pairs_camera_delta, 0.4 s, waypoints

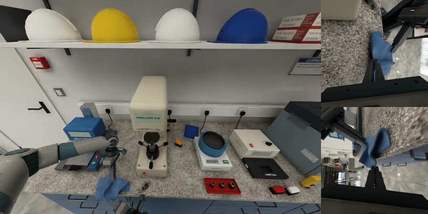R -282 544 608, -80 14 59, 39 85 34, 3. L -304 457 688, -2 99 16, -2 16 -99, 5. Camera 1658, 0 -83 -56

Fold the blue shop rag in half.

R: position x=+37 y=-17 z=-3 rotation rx=-0.3 ry=-7.6 rz=-6.3 grip=-3 | L: position x=+0 y=+0 z=+0 rotation rx=+0.1 ry=+0.1 rz=+0.1 grip=-5
